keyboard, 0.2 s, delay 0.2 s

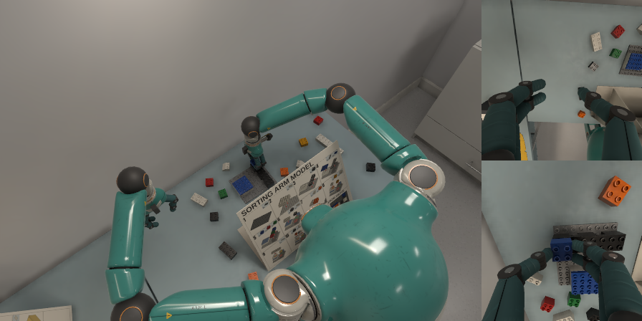R -40 1070 629, 0 100 0, 55 0 -84, 25, tips 0 -21 145, 12 21 146, -12 21 146. L -323 869 333, 0 100 0, 81 0 59, 49, tips 0 34 145, 12 -32 146, -12 -32 146. Base. Camera 1932, -8 86 51, 100 9 0

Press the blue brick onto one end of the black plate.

R> r1 x14
